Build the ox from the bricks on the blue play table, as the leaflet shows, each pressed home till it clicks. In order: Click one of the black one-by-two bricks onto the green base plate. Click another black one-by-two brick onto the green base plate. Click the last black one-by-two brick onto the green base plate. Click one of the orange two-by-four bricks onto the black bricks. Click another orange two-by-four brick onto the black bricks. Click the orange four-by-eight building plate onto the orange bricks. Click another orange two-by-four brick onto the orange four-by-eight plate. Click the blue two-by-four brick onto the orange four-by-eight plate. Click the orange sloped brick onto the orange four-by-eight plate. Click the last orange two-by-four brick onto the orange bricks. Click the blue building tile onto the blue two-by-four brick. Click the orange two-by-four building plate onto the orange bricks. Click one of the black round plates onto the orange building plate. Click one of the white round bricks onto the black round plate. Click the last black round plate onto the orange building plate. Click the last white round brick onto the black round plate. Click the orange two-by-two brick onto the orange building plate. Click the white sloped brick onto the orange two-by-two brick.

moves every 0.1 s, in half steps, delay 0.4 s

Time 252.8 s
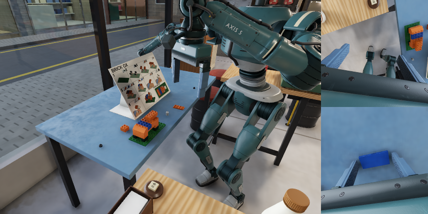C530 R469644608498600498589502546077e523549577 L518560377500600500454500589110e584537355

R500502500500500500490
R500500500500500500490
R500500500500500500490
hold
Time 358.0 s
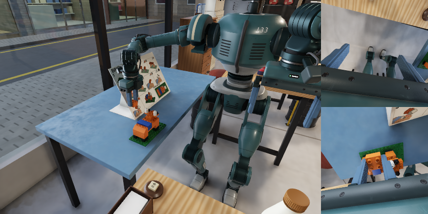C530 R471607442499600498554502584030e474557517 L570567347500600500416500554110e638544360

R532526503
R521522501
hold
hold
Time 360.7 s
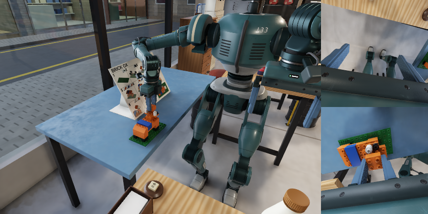C530 R491614443499600498552503585030e474561517 L570567347500600500416500554110e638544360

hold
hold
R500502500
R500504500
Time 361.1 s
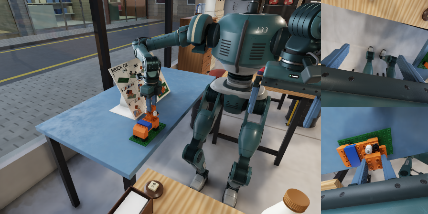C530 R491615443499600498552503585030e474561517 L570567347500600500416500554110e638544360

R500506500
R500506500
R500508500
R502508499
R502506499
R500504500
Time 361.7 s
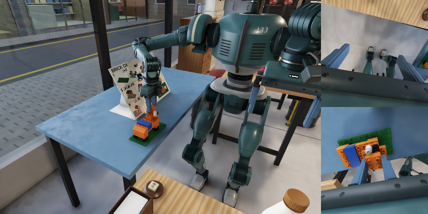C530 R491615443499600498552503585030e475561517 L570567347500600500416500554110e638544360

hold
hold
hold
R500500500
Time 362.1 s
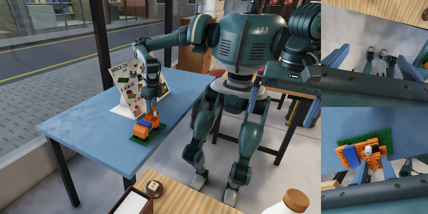C530 R491617443499600498552503585030e475562517 L570567347500600500416500554110e638544360

R500502500
R500504500
hold
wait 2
R502502499
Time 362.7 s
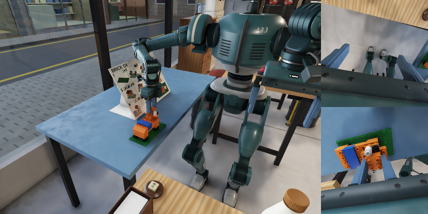C530 R491617443499600498552503585030e475562517 L570567347500600500416500554110e638544360

hold
R500502500
R500502500
R498504501
R498508501
R498510501
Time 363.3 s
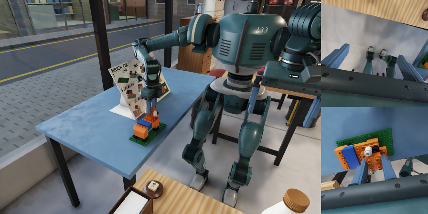C530 R491618443499600498552503585030e475562517 L570567347499600500416500554110e638544360

R498512501500500500500
R498514501
R498516501
R498516501
R498516501
R498518501
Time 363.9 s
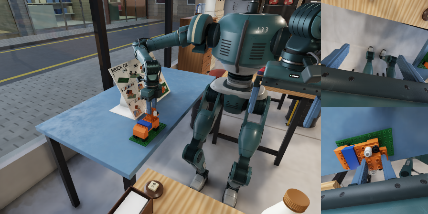C530 R491619443499600497553503585030e475562517 L570567347499600500416500554110e638544360

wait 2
R498514501
R498510501
R498506501
R498502501
R498498501
R498496501
R500496500
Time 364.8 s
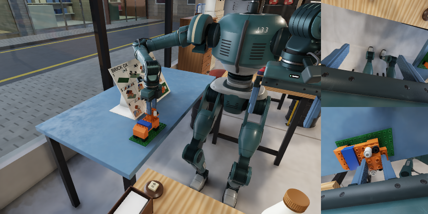C530 R491619443499600497553503585030e475562517 L570567347499600500416500554110e638544360

hold
hold
hold
R500502500
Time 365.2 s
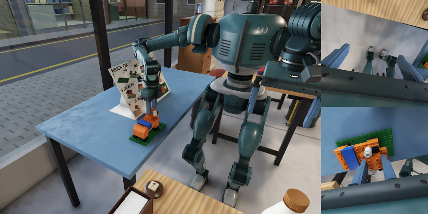C530 R491618443499600498552502585030e475562517 L570567347500600500416500554110e638544360

R500504500500500500514
R500502500500500500509
hold
hold
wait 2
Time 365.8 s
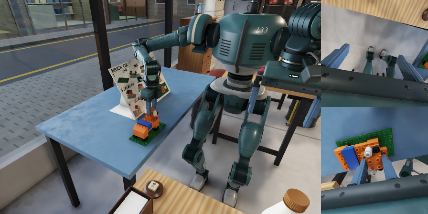C530 R491619443499600498553503585041e475562517 L570567347500600500416500554110e638544360

hold
hold
R501502502
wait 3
R500488500
R500470500
R498446504
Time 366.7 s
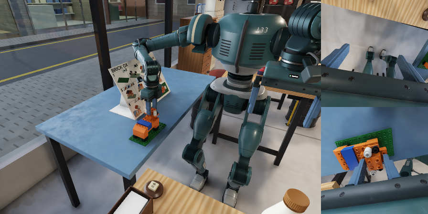C530 R491619443499600498552503585039e475562517 L570567347500600500416500554110e638544360

R495428509500500500504
R483418521500502500500
R472418532
R465424543
R463428547502502499500
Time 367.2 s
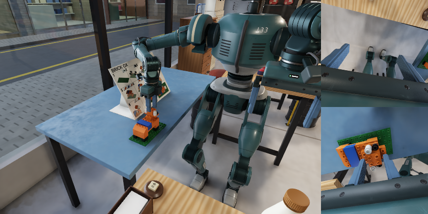C530 R490611444499600497553503585039e474558518 L570567347500600500416500554110e638544360

R459430548
R456430547500504500500
R457434552500506500500
R459442558500508500500
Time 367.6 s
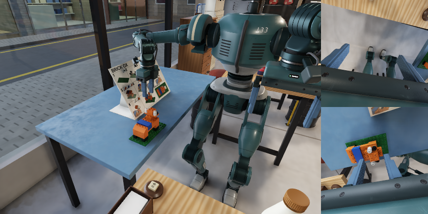C530 R486596450499600497553503585043e475550524 L570567347500600500416500554110e638544360

R456456567500512500500e543448558
R455468576500516500500
R456480583500518500500
R455486586500520500500
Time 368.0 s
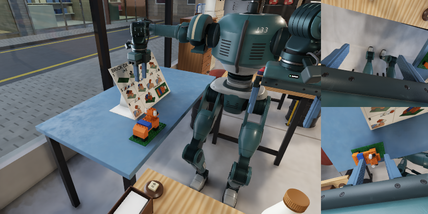C530 R476580461499600497556503583043e481535538 L570567347500600500416500554110e638544360

R457490584500522500500
R458490583502522499500e548476536
R458488583503522500500
R455490586501522502500
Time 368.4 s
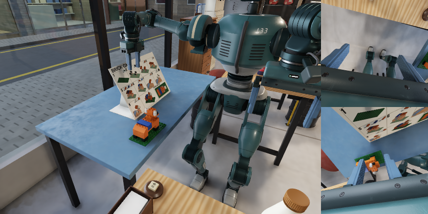C530 R466574478499600497565503576043e493524551 L570567347499600500416500554110e638544360

R455492586500524500500
R458496586500526500500
R459504588500528500500
R459510588501530502500e518498514
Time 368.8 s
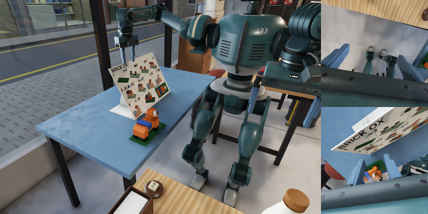C530 R457571495499600498577502564043e503519557 L570567347500600500416500554110e638544360

R461514586501532502500
R464514584502534499500
R467514584502534499500
R467514584501534502500
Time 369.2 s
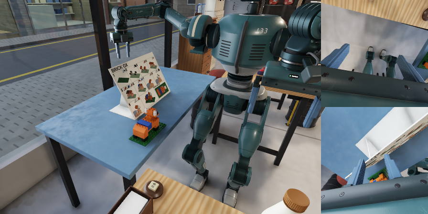C530 R448571514499600497588502548043e509517560 L570567347499600500416500554110e638544360

R465516588501534502500e498510501
R463516590500534500500
R462518588500534500500
R464516584501534502500
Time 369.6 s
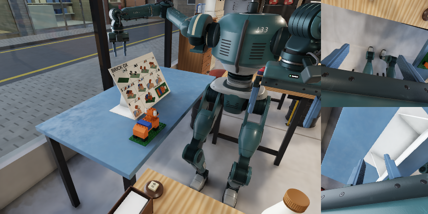C530 R441574532499600498597502525043e510517561 L570567347500600500416500554110e638544360

R468512573501530502500
R473508559501524502500
R479506542502516499500
R485506527502510499500
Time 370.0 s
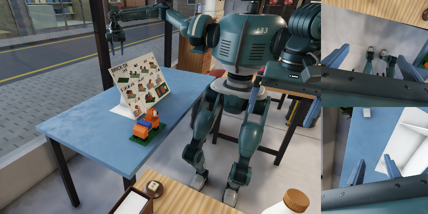C530 R433578551498600498600502500043e507519560 L570567347499600500416500554110e638544360

R493504513501506502500
hold
R500498500500500500500
hold
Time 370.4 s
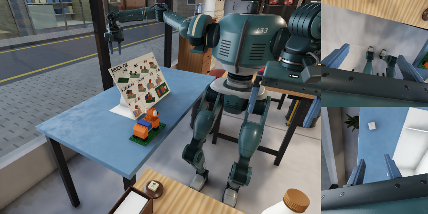C530 R428579561498600499599502485043e503521558 L570567347499600500416500554110e638544360

hold
hold
Re500488497
Re499472488
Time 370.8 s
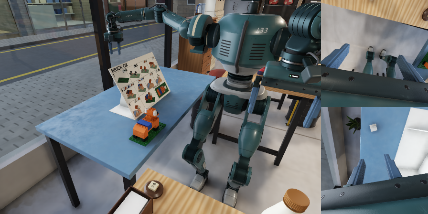C530 R427580563498600499598502483043e502522558 L570567347500600500416500554110e638544360

Re495462481
Re492462476
Re490462475
Re490464475
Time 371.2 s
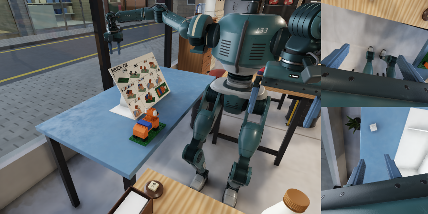C530 R427580563498600499599502483043e502519557 L570567347500600500416500554110e638544360

Re489466473
Re487470470
Re487472467
R500500500e486476465
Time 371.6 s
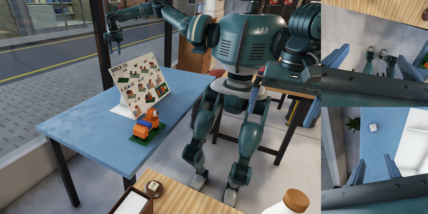C530 R427580563498600499599502483043e500511552 L570567347500600500416500554110e638544360

Re484478467
Re484480467
Re486484473
hold
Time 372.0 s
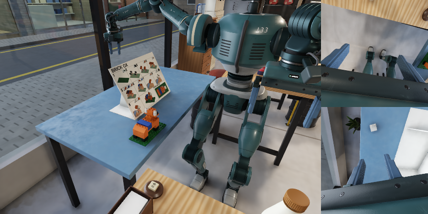C530 R427580563498600499599502483043e498507547 L570567347500600500416500554110e638544360

hold
hold
R501512504
R503528510
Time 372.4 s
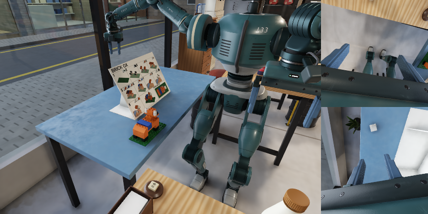C530 R427580563498600499599502483043e494502540 L570567347500600500416500554110e638544360

R508548519
R510562525
R508574529
R507578532
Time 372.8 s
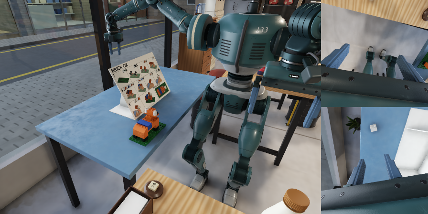C530 R427581564498600499599502483043e494503540 L570567347500600500416500554110e638544360

R509580534
R509582534
R507584528
R506588521
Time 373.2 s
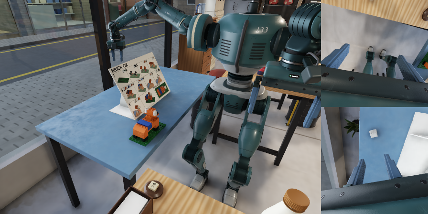C530 R429597570498600499599502483043e491512543 L570567347499600500416500554110e638544360

R503588513
R498588507
R497576502
R498562501
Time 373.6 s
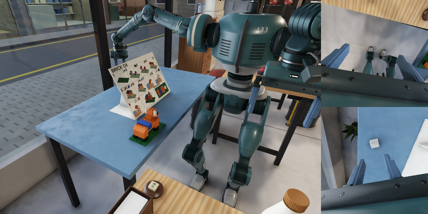C530 R431615576498600499599502483043e488525545 L570567347499600500416500554110e638544360

R500544500
R500528497
R500514500
hold
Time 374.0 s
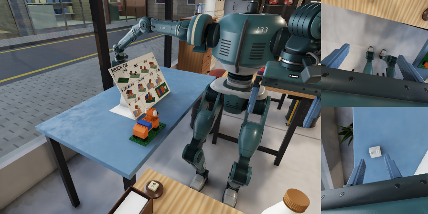C530 R431631577498600499599502483043e483538541 L570567347500600500416500554110e638544360

hold
hold
R500502500
R502508499500500500503
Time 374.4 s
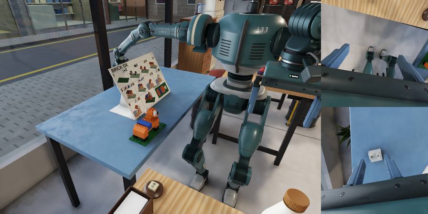C530 R431635576498600499598502483043e482542540 L570567347500600500416500554110e638544360

R503518498
R503524498503500500500
R502524499503500500496
R502520499
R500514500
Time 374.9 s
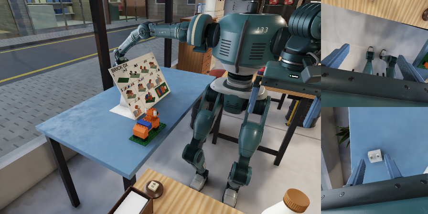C530 R431637576498600499599502483046e482543539 L570567347500600500416500554110e638544360

R502510499
hold
R501502502
hold
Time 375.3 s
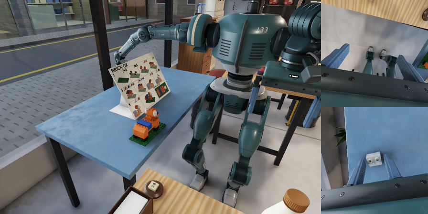C530 R431641576498600500598502483042e481546538 L570567347500600500416500554110e638544360

hold
R499500498500500500460
R499500498500500500460
R500500500500500500460
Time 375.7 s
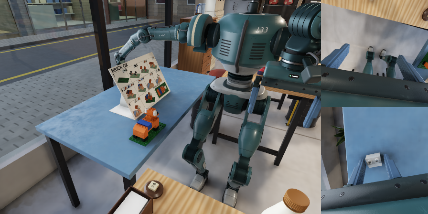C530 R431642576498600500599502483042e481548537 L570567347500600500416500554110e638544360

R500500500500500500466
hold
R500500500
hold
hold
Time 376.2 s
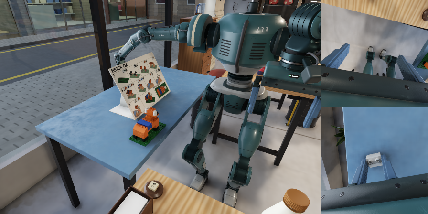C530 R431642576498600500599502483031e481548537 L570567347500600500416500554110e638544360

R500486500
R500468500
R499446498
R499430498
R500416500e520426520
R503408498497500500500
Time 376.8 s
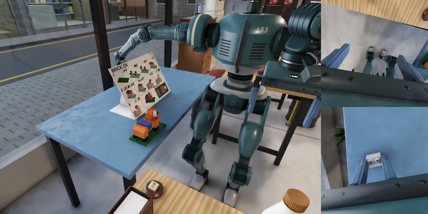C530 R431639576498600500599502483030e482544539 L570567347500600500416500554110e638544360

R502406493
R501406492
R500410484
R497410477
